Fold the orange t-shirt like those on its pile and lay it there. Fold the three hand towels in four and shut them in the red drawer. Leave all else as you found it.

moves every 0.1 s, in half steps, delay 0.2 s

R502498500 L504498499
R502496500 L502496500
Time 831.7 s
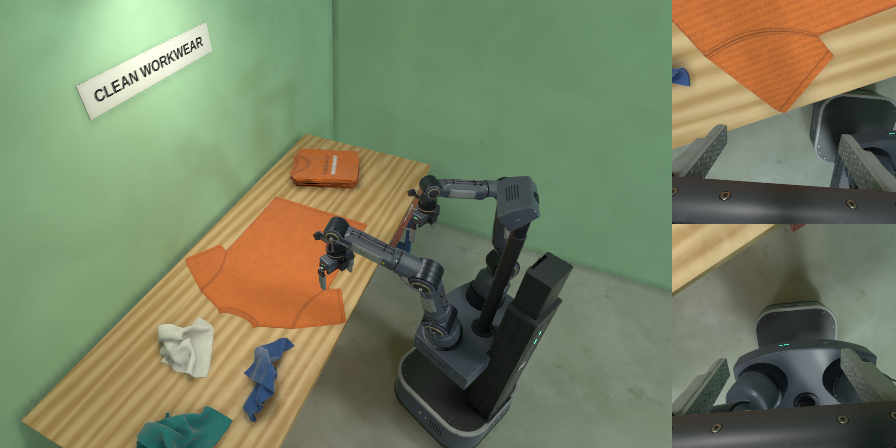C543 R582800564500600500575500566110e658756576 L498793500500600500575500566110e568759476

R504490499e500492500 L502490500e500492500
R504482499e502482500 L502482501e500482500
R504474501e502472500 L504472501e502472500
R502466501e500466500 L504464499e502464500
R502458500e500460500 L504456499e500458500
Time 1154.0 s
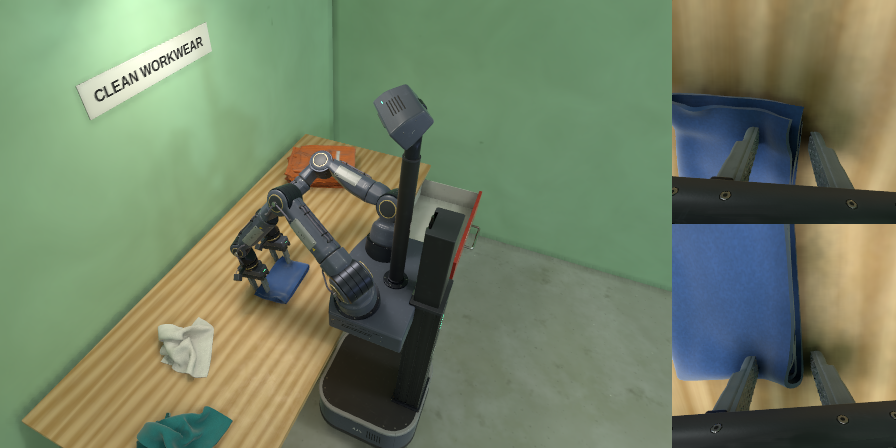C543 R440844566522597490411524539052e484752613 L423844528522597490411524539049e457724525

hold
hold
R502504501500500498490 L503504497499500496496
R504504499499500494491 L505504497497500495491
R505502497499500494500 L507504494497500495500
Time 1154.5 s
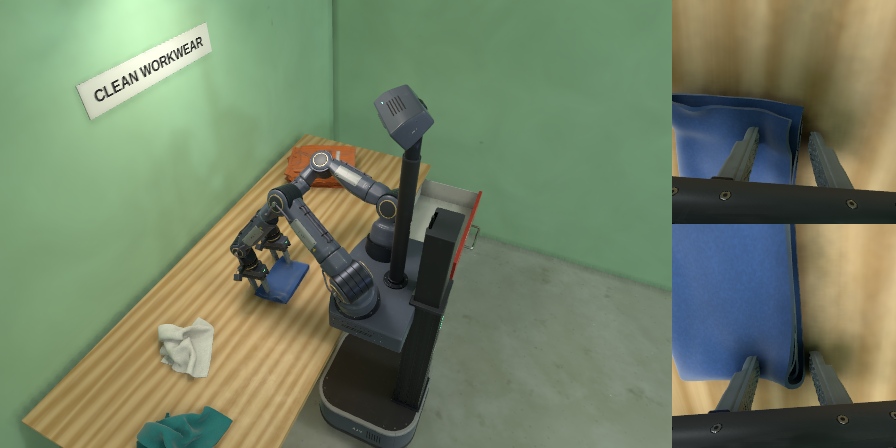C543 R440844566522597490411524539044e484752613 L423844528522597490411524539049e457724525

R507502496497500495494 L509506494497500495486
R509504496497500495500 L509504494499500494500
R507504496499500494495 L509504496499500494494
R509504496499500494500 L509504494496500493500
R509504496497500495495 L507504494496500493495
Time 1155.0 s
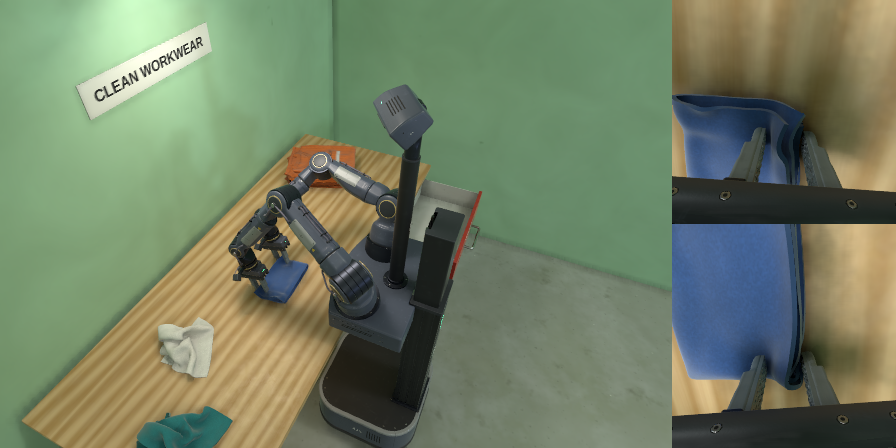C543 R441844566527596488413529539029e484753613 L424844528527596489413529539029e456726525

R509504496496500493500 L509504494497500495500
R508504498499500494494 L507504496499500494495
R510506498499500494500 L509506494497500495500
R510506498499500494494 L507506494497500495493
R510506498499500494500 L509506494497500495500
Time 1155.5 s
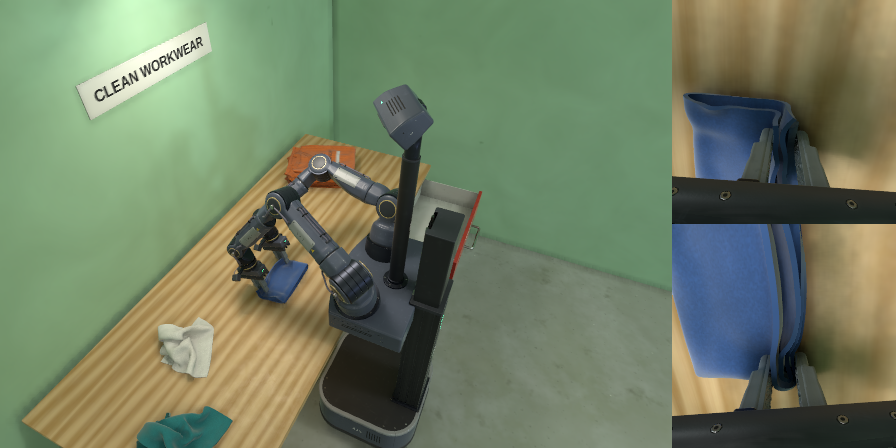C543 R442844565531594486414534538020e483755612 L425844527532594486414535538021e455727525

R508508498499500494494 L509508494499500494493
R510510498499500494500 L509508494497500495500
R510510498499500494495 L509510494497500495492
hold
R508510500500500498495 L507512494500500500493
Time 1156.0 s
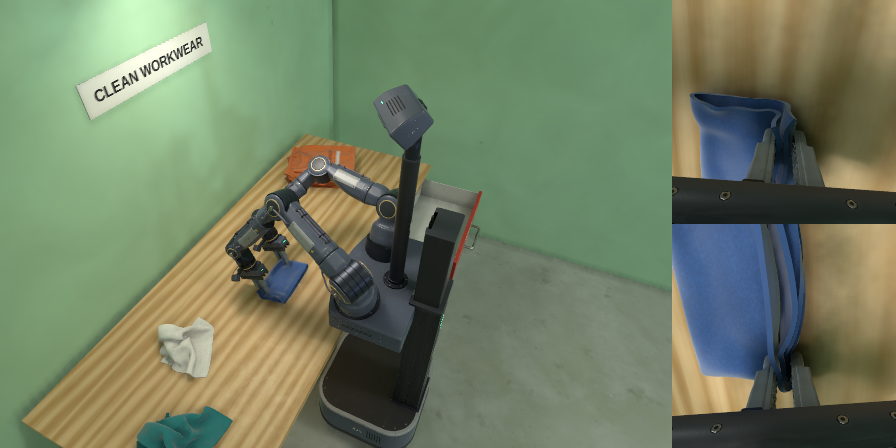C543 R443844565536592484416539537011e482756612 L426844527536592484416540538014e454729525

R506510500500500500495 L507512494500500500493
R506510500500500500495 L507512494500500500494
R506510500502500500495
R506510500502500500495
hold
hold
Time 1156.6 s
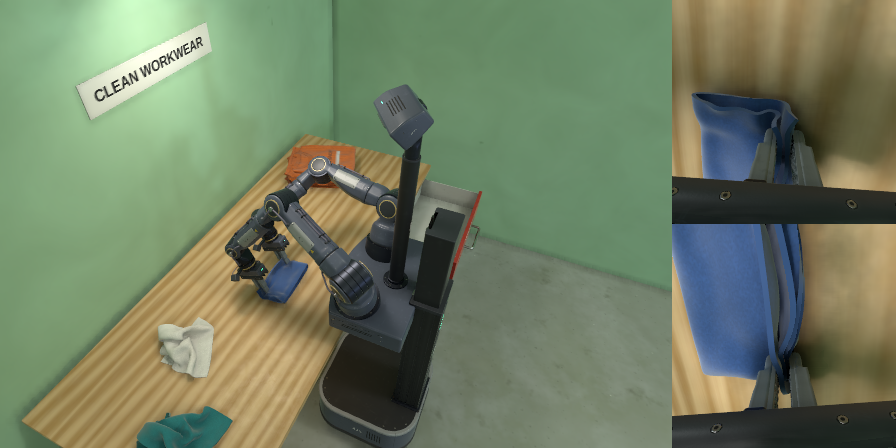C543 R443844565537591483416540537009e482757612 L426844527537591484417540538013e454730525

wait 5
R510498498502500501500 L511500493499498502500
R514484497503500505500 L514486490501498506500
R517468496504500509500 L516472490502500510500
R519454493505500511500 L518458489505500511500
R521446493507500513500 L520446489505500513500
R524444490508500515500e524446514 L522442488506500515500
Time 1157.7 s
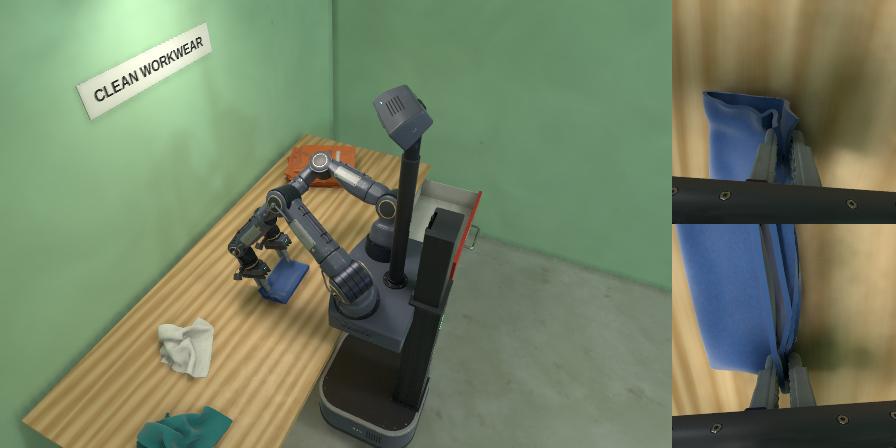C543 R445840564532593485415536538009e484753613 L428840526533593486415536538012e456725525

R526442489508500516500 L526442487506500517500
R526444489508500516500 L528444487507500519500
R526444487508500516500 L526446487507500519500
R526442487508500516500 L524444488506500517500
R524440490508500516500 L522442488506500515500
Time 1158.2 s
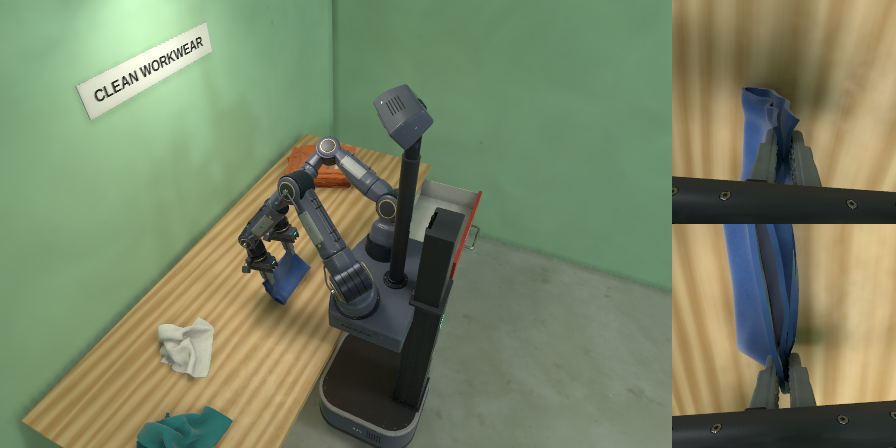C543 R451826561520598491411522540009e490738616 L434825523520598492411521540012e468707519

R522440490508500515500e531450500 L520442491505500513500
R521440493505500513500 L520440491505500513500
R519442493505500511500 L518440489505500513500
R517446494505500511500 L516446492505500511500
R513454495506500509500 L513454493504500509500
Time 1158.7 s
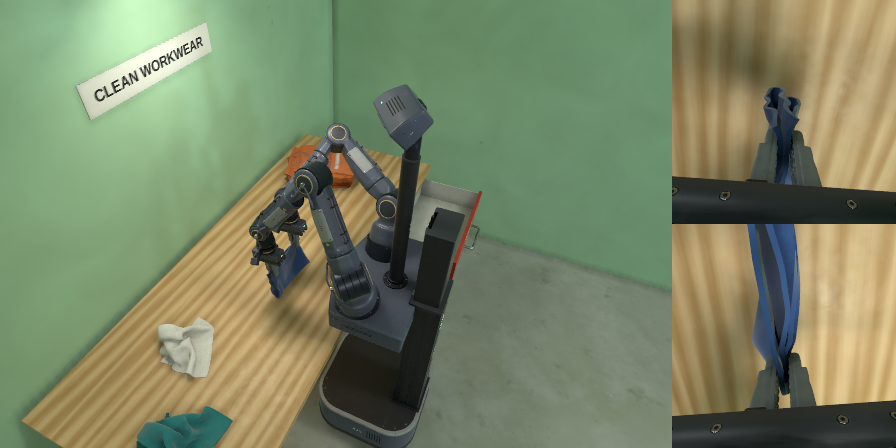C543 R457810559507600496409507541009e499723616 L439810521507600497409508541012e482693510

R508466498504500507500 L509466496502500508500
R506474499503500505500 L505474497502500508500
R504486499 L503486497
hold
hold
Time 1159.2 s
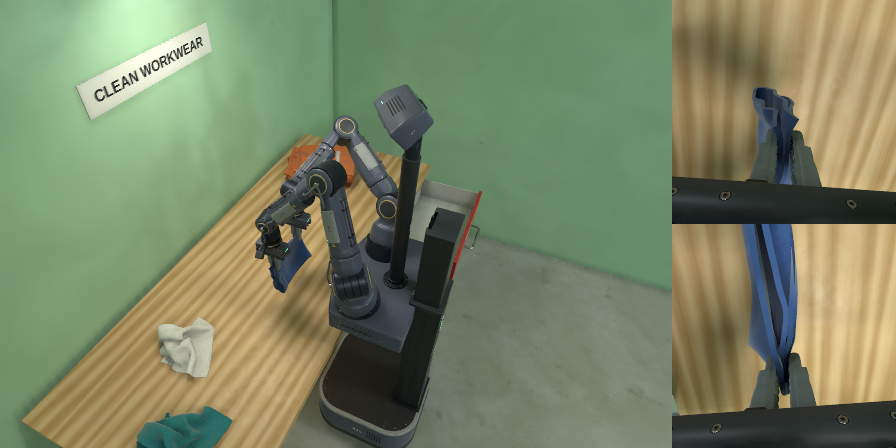C543 R459801558500600499409501541009e505714615 L442801520500600500409500541012e492686501

hold
hold
hold
hold
hold
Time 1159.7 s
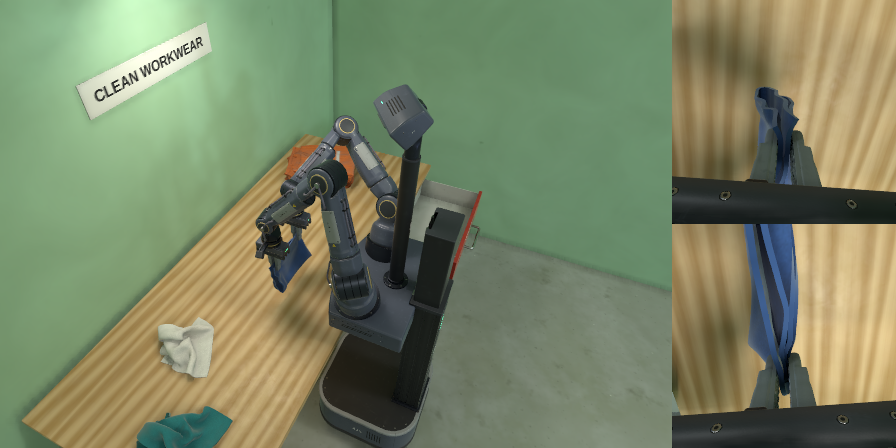C543 R459801558501600500409501541009e505714615 L442801520500600500409500541012e493685501

hold
hold
hold
hold
hold
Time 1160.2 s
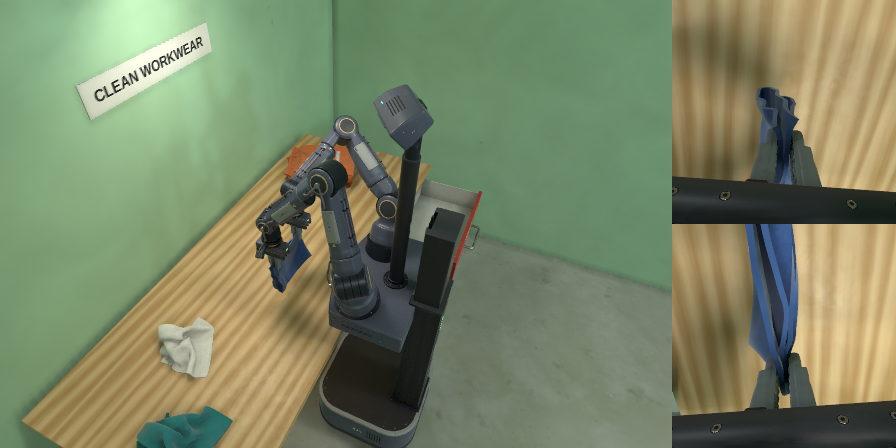C543 R459801558501600500409501541009e505714615 L442801520500600500409500541012e493685501

B500500499
B500499494
B499498488
B499497480
B499496473
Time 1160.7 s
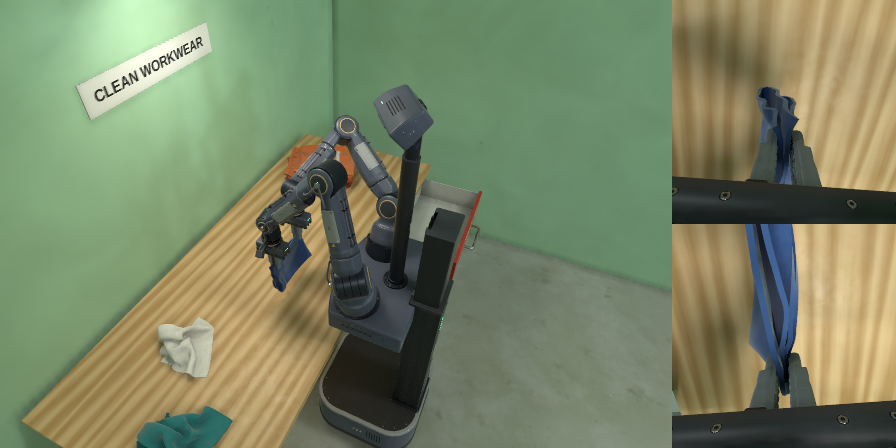C543 R459801559501600500409501542009e506714615 L442801521500600500409500542012e493685501

B498495466
B498494459
B497493452
B497492446
B497491441
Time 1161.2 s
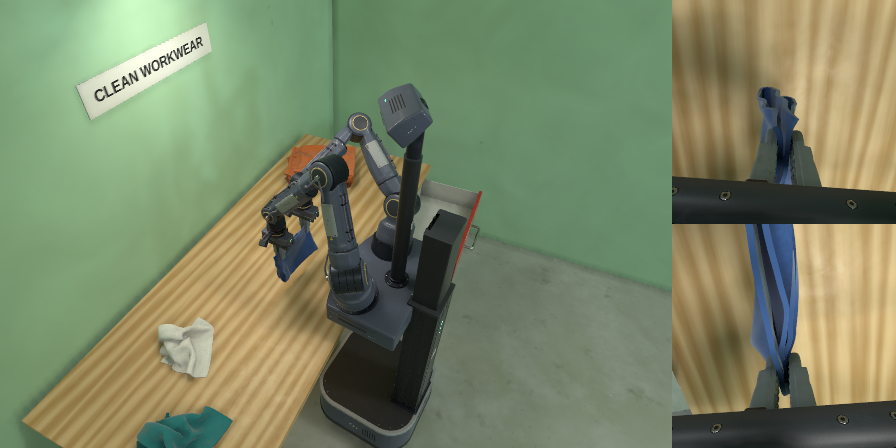C543 R467801570500600500414501552009e518714620 L446801535500600500414500551012e494685508

B497490435
B496490430
B495489426
B495489422
B495488417
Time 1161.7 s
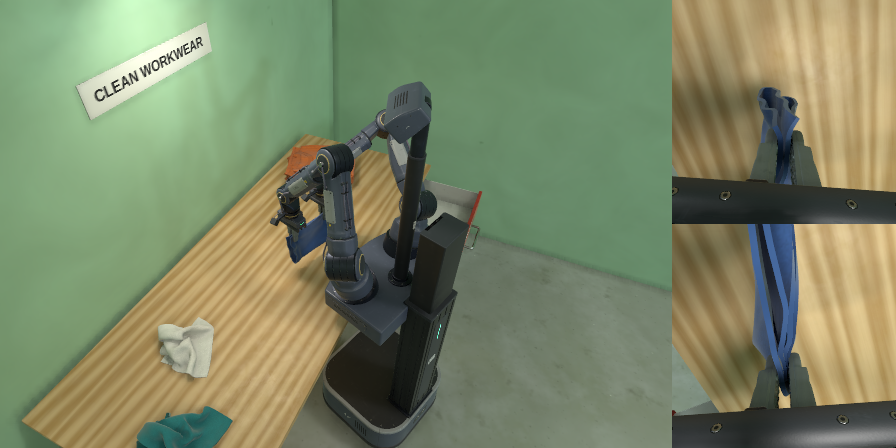C543 R486801590500600500428500569009e546714626 L457801560500600500428500569012e498685523

B495488417
B495487413
B495487412
B495487409
B494487409
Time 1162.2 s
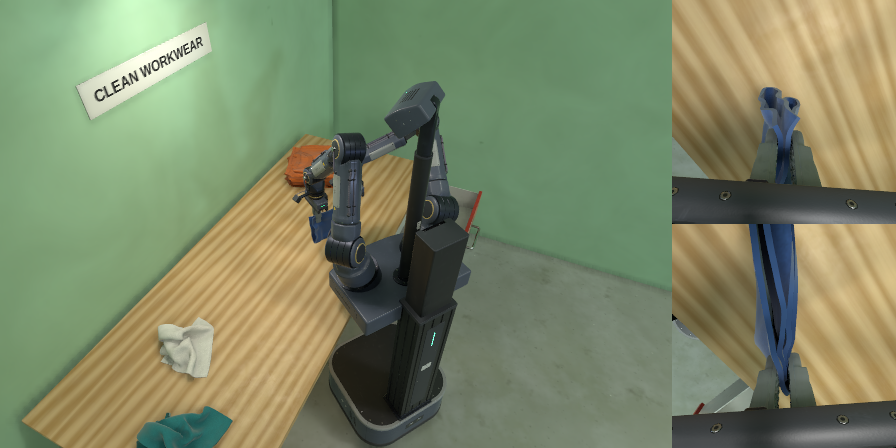C543 R517801608500600500452500587009e584714625 L480801588500600500451500587012e508685540

B494487412
B495487410
B495487411
B495487413
B495488416
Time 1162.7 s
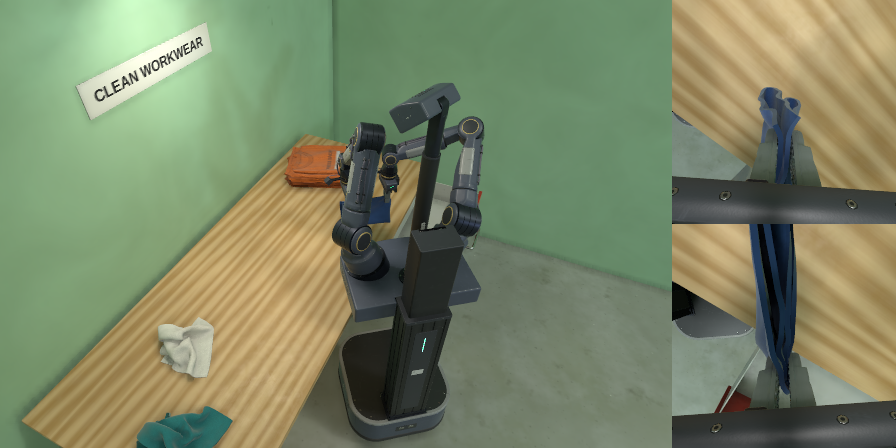C543 R554801616500600500482500598008e623714612 L513801608500600500481500598012e524685554

B495489421
B495489424
B496489430
B497490434
B497491438
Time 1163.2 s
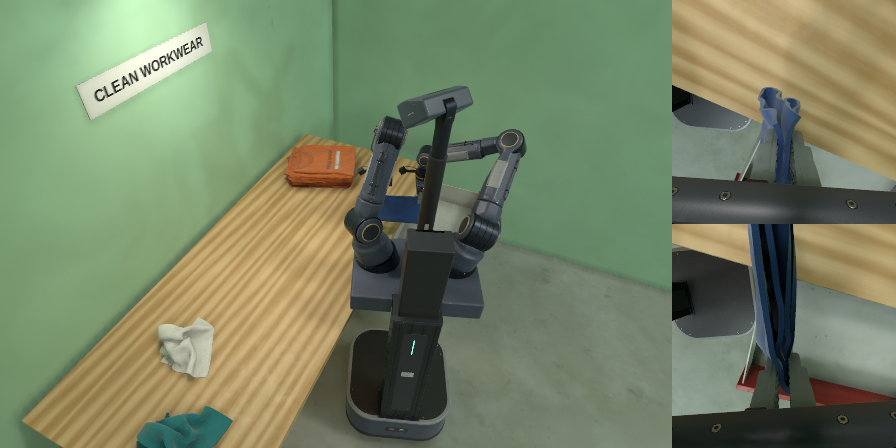C543 R588801613500600500510500599008e654714589 L547801618500600500510500599011e543685563

B497492445
B497493451
B497494456
B498495463
B499495470
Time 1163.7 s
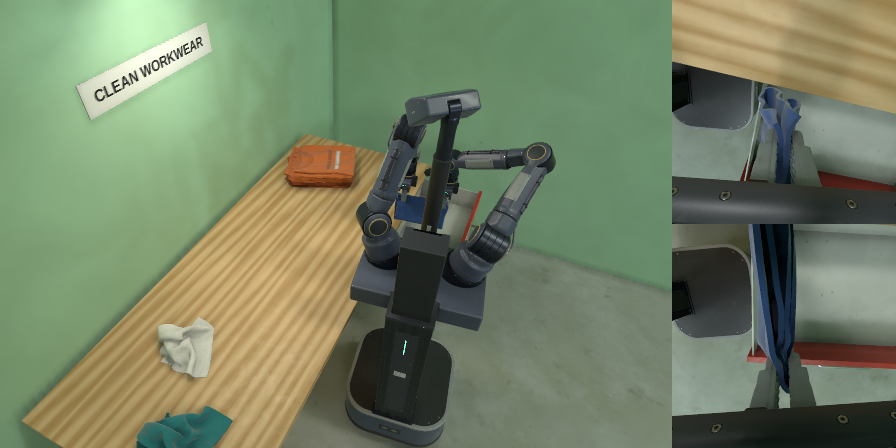C543 R611801605500600500530500595008e671714567 L571801618500600500530500595011e557685565

B499496477
B499498484
B499499492
hold
hold
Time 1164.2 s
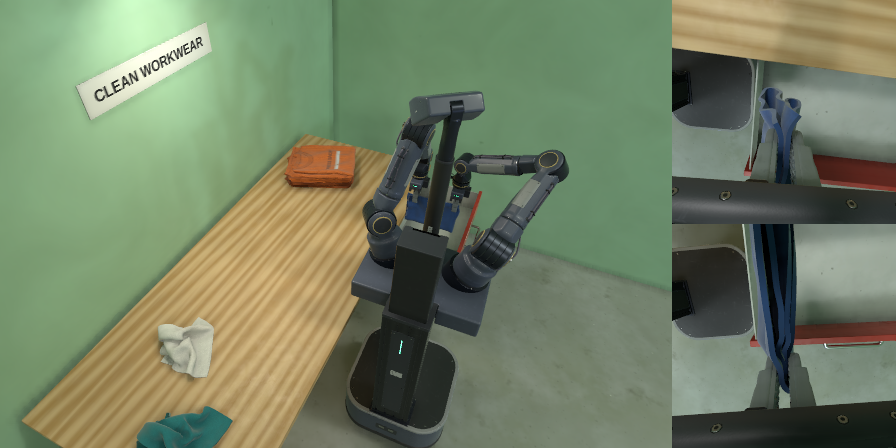C543 R621801600500600500539500592008e678714556 L582801617500600500538500592011e564685565

hold
R500498498500500500500 L500498498500500500500
hold
hold
hold
L498500499
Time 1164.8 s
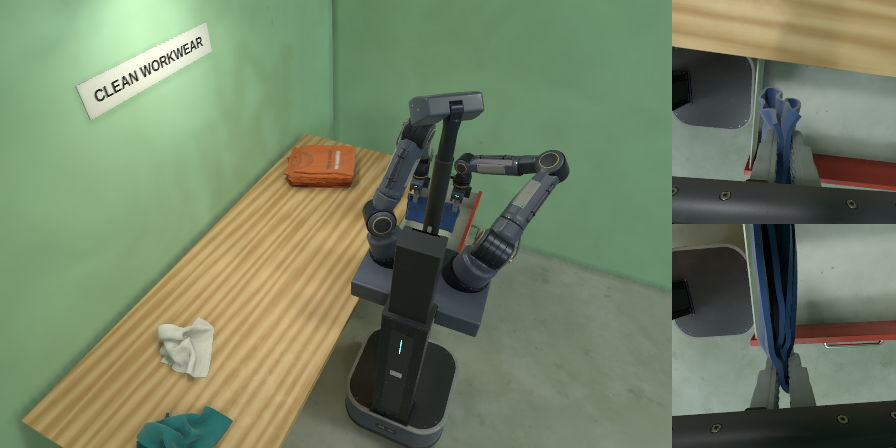C543 R621800600500600500538500592008e678714555 L582801617500600500538500593011e564685565

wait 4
R500514498 L500512498
R500528498 L500526500500502500500
R501544496498502500500 L500542500498502500500
R501554496498504500500 L500550500498504500500
R501564496 L501560498
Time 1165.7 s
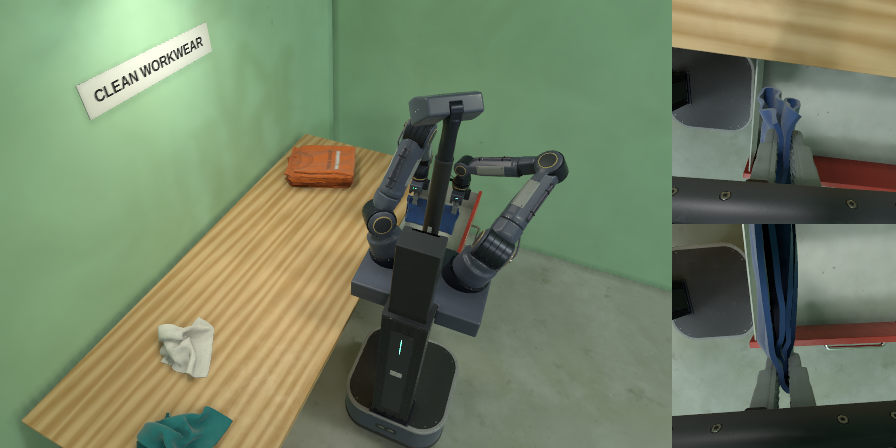C543 R621804600500600500538500592008e678715556 L582804617500600500538500592011e566686567

R499566496498504500500 L501564498498504500500
R501566496e503542528 L501566498
R501568496e505546528 L500566498498504500500
R499568496498502500500 L500566498498504500500
R497568497496504501500 L500568500498504500500
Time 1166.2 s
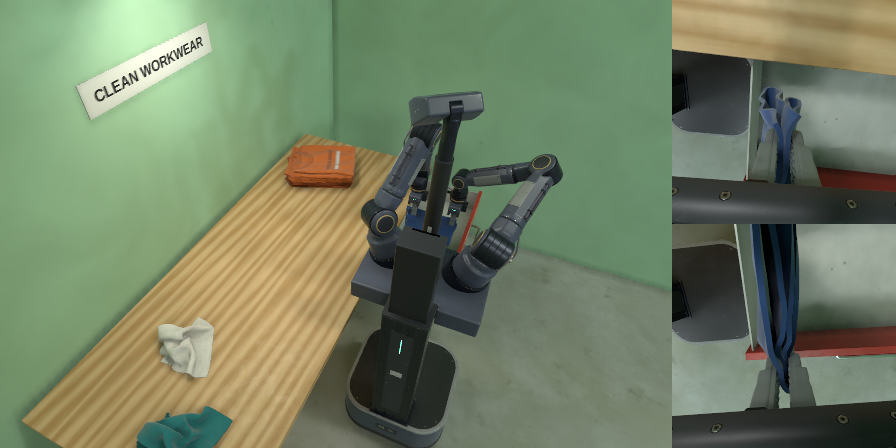C543 R621821600499600498540502592008e678723563 L583821617499600498540502592011e573694578

R498566499495504503500 L498566500494502501500
R500566498493502504500 L498566499493500504500
R501568496491500504500 L497568497491502504500
R501566496491500504500 L500566498491502504500
R499568496489502505500e503566520 L500566498489500505500
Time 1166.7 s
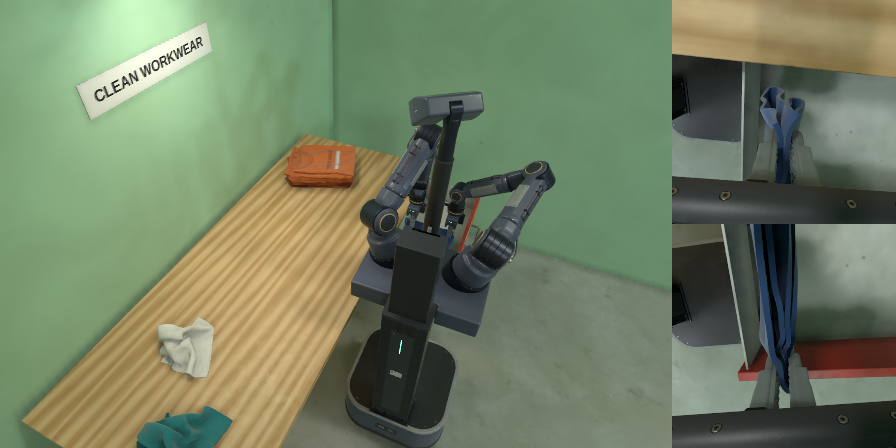C543 R621839599497600493541507591008e678734570 L583838617497600493541507591011e580706591

R500564498487502505500e503570518 L500564500487500505500
R501562504481502507500 L501564504483500506500
R505560511478500510500 L505562511478500510500
R510558522476500510500 L509558520476500510500
R514554530478500510500 L512554530478502510500
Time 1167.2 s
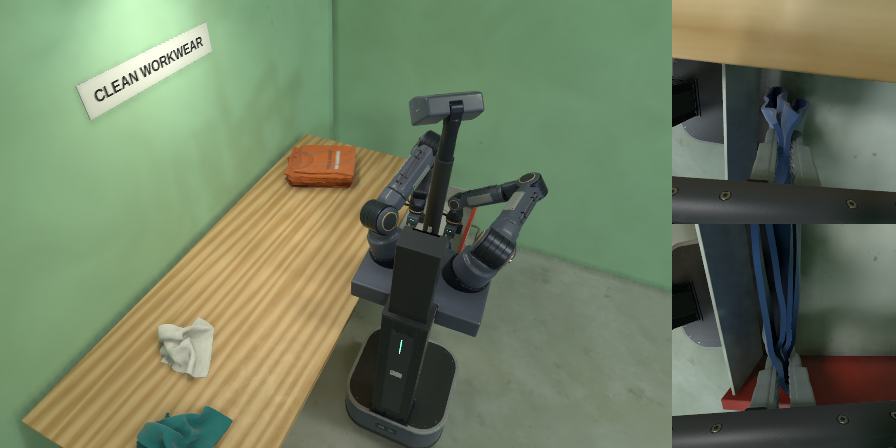C543 R621856600492598481540521589008e678750575 L583856618492598481540521589011e586722602

R515550533480500509500 L513550534480500509500
R515548535482500509500 L516548537482500509500
R518546537485500506500 L516546537485500506500
R518544539487500505500 L516544537487500505500
R515542535491500504500 L513542536491500504500
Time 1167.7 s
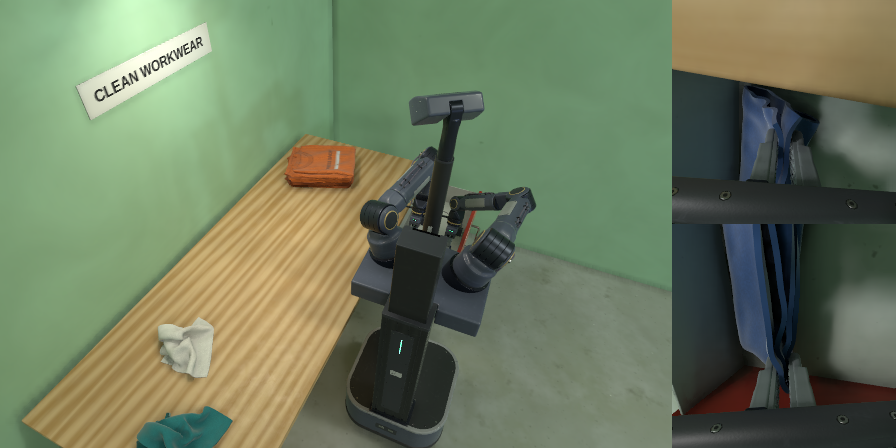C543 R625870608483592464537540584008e675769578 L587869626484592464538540583011e590745609

R514534530494500501500 L512534532495500503500
R512526522496500501500 L510526524496500501500
R508518516 L508518516
R504510507 L504510507
hold
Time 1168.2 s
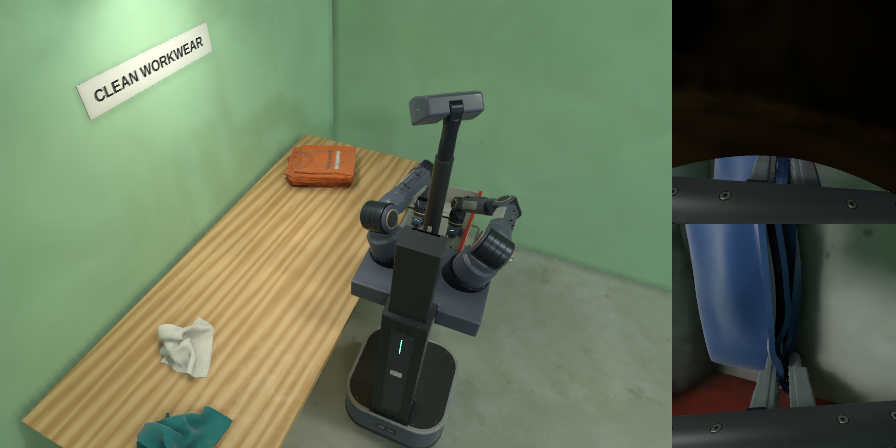C543 R629879616480588458536547581008e665782581 L591879634481588457537547580011e588763614

hold
hold
R499496496500500498515 L497502497500500500514
R498494492500500498518 L497500495500500500515
R498494490 L496498493
R498496492498500500524 L496498493502500500521
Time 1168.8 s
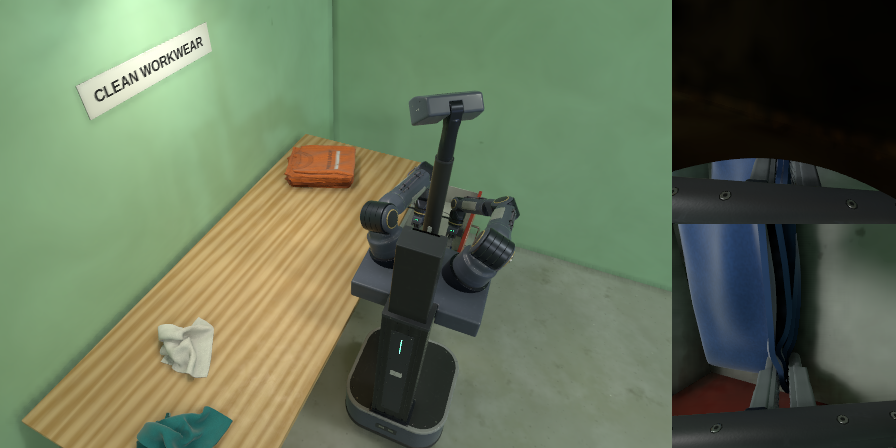C543 R629879617481589458536546581008e664784581 L591879635481588456536548580011e588765614

R500496500 L500498498
R502494510 L506494507502500500506
R507494519 L511492518
R510494524 L510494524
R513492528 L511494528
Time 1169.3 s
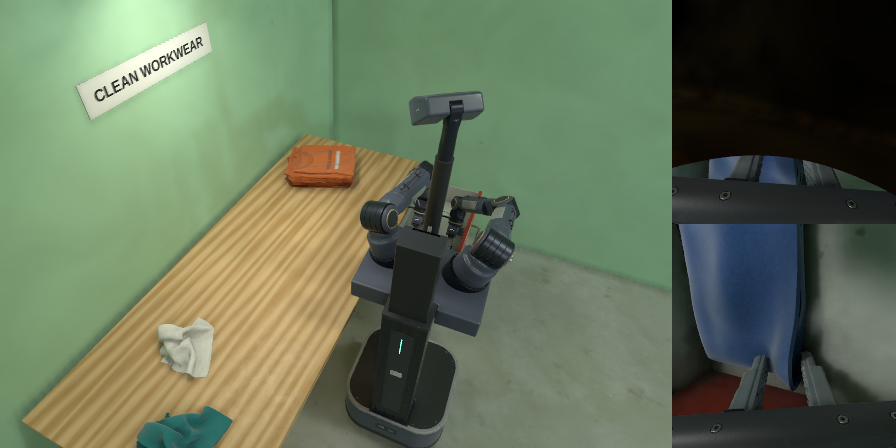C543 R629879617481588457536547580032e664783582 L591878635481588457536547580034e588764614

R514488530502500500505 L514490530
R511482528 L513480528
R510472524 L510470522
R508462515504500499500e509486502 L505460513504500499500
R504454507506500499496 L504454507506500499500
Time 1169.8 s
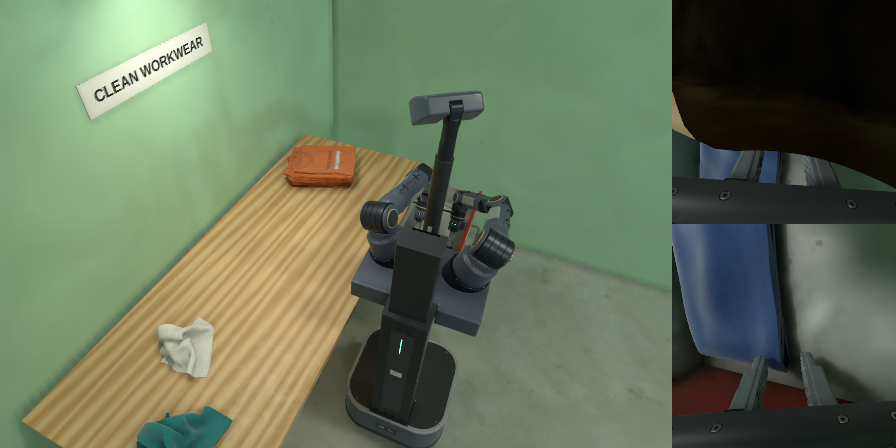C543 R633876625481588457536547581033e659784584 L595875643481588457537547580034e586768615

R503444503509500496500 L503442503509500496500
R503430503513500493500 L503430503513500495500
R502420500515500492506 L501420498515500492500
R499416494515500494500 L497414495515500494500
R492416485515500494500 L490416486515500494500
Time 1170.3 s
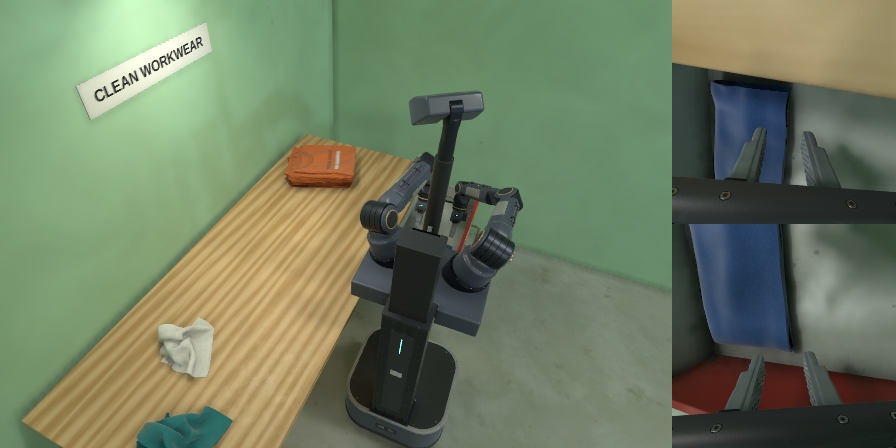C543 R634862627484592464538539584037e665774583 L596861645484592464538539584034e587754614

R489416474515502494500e541424473 L486418477517500494500
R486418462515500494500 L480420464515502492500e494400452
R484420455515500494500 L476418456515502492500e486400446
R484420453515500494500 L474418455515500494500e477402442
R484420455515500494500 L475418457515500494500
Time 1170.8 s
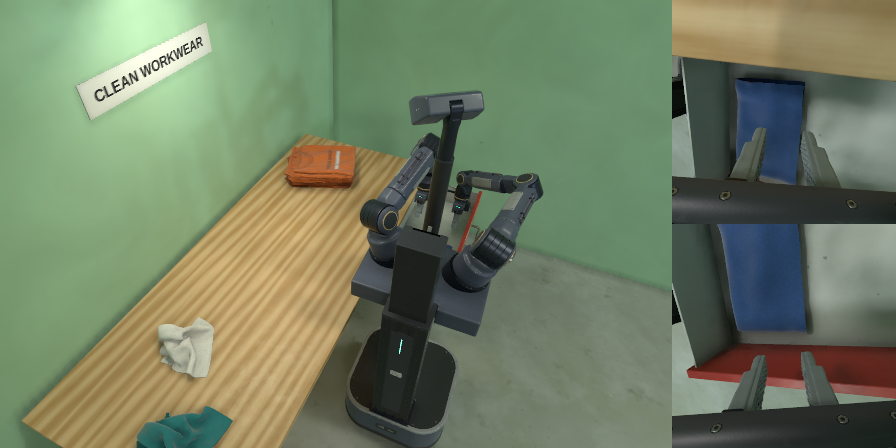C543 R632841622490597478540525588033e676752577 L593840639490597477541525588034e587726604

R485420456515500492500 L475418461515500494500
R488422460513500493503 L478418464513500495503
R490420461513500495500 L477418467513500495500
R491420463513500495500e505436455 L477420469513500495500
R492426467511500495500 L478430472511500495500
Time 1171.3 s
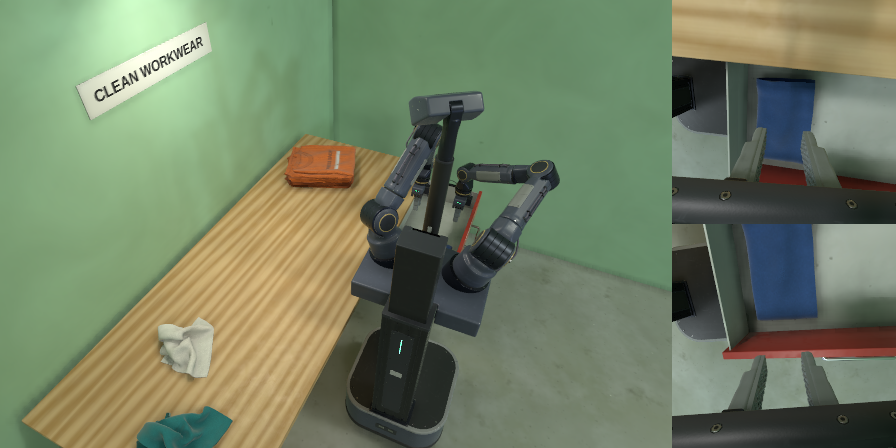C543 R628821611496599491541510591033e680731567 L587820630496599490541510590034e578702588

R494436470509500496503 L482440478509500496503
R496452478505500497503 L486454485506500499496
R498468484503500497503 L489466490504500499500
R498480492502500500503 L495482495
R499492494500500500496 L497494497502500500506
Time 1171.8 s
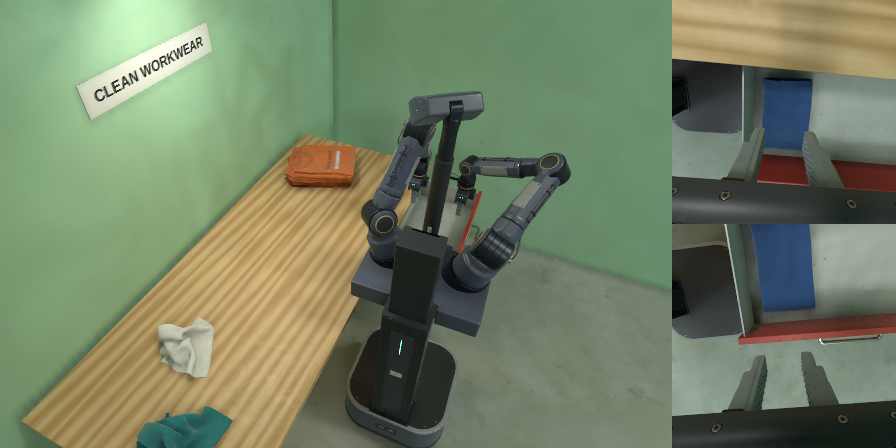C543 R627805604500600499541501591033e680717556 L582804624500600499542501591037e567689574

hold
hold
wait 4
R501500498
hold
hold
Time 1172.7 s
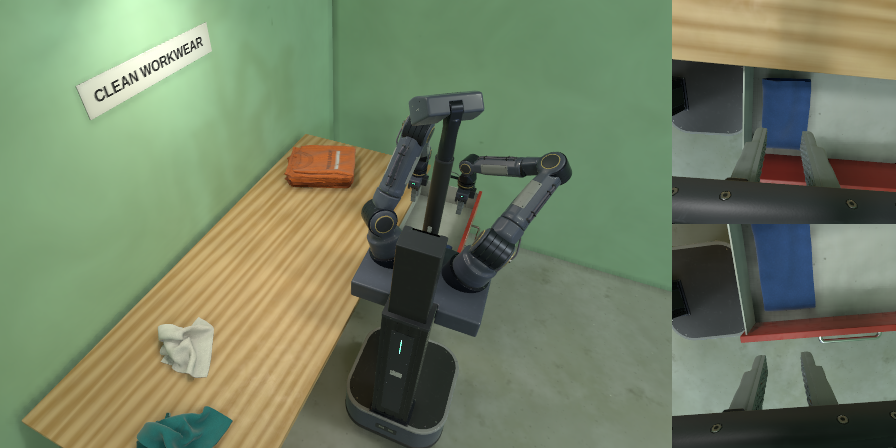C543 R627804603500600500541500591032e680715554 L582803624500600500542500591033e565687572

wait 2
B499502503
B497505509
B495508517
L495498497 B493512524
B491516531
